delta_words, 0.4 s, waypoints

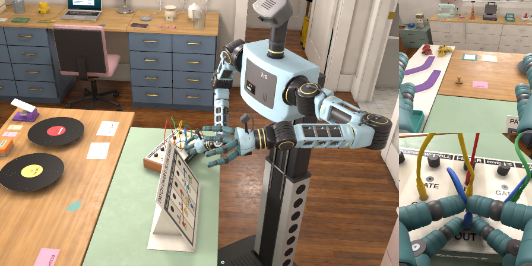R -38 1291 1870, -80 42 43, 42 -11 90, 0, tips 19 -7 110, 19 8 110, -19 12 129, -19 -9 128. L 47 744 1083, -99 15 -5, -5 0 100, 112, tips 19 66 131, 19 -66 131, -19 -66 131, -19 66 131. Base. Camera 1374, 1 54 84, 100 -2 0

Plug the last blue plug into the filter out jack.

R down 4 away 1 tipaway 0t500505497i500493496m500492497r500506498 L right 0 B500500500
